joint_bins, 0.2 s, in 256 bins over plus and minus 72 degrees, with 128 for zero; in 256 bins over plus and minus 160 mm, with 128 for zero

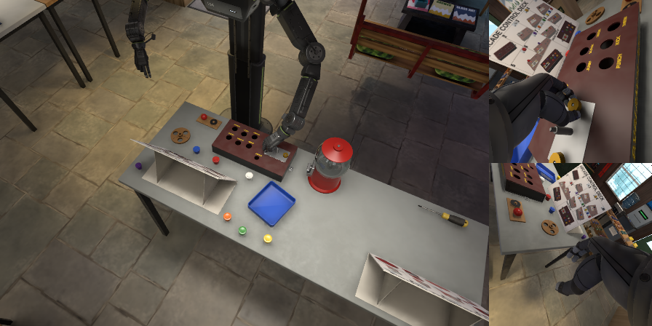R joints -13 63 -12 115 66 -45 -17, 397 -297 1013, 0 0 -100, 76 65 0, 50, tips 13 8 104, 20 71 106, 5 71 105, -8 34 56, -18 33 50. L joints 13 54 -38 62 111 -39 -79, 441 421 874, 2 -1 -100, -74 67 -2, 15, tips 11 -25 104, 19 -54 105, 4 -50 104, -8 -34 48, -18 -34 44. Torso joints 940. Base. Camera 1252 720 2090, -47 -25 -84, -48 88 0

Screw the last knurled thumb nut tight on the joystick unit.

128 128 128 128 128 128 128 159 128 128 128 128 128 128 128 128 128 128 128 128 128 128 128 128 128 128 128 128 128 128 7 123 150 138 130 114 133 127 119 132 128 129 129 128 128 128 128 128 128 128
